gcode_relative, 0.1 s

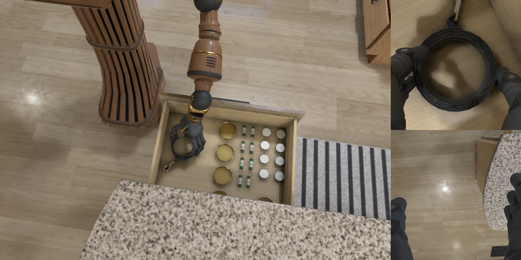R 674 7 678, 0 0 -100, 0 100 0, 126, tips 0 -75 145, 23 74 147, 0 74 147, -23 74 147. L 418 430 25, 47 -21 -86, -48 -87 -5, 104, tips 0 61 146, 23 -40 147, 0 -61 147, -23 -58 146. Camera 753 524 1134, -34 -5 -94, -15 99 0

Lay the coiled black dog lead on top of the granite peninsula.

T2 G91 G1 X0.2 Y0.2 Z3.6 A0.0 B0.2 C-0.1 S88.6
T2 M100 (thumb) 0.0 -1.6 -0.8
T2 M100 (index) 0.0 2.3 -0.1
T2 M100 (middle) 0.0 3.0 -0.6
T2 M100 (ring) 0.0 2.3 -0.5
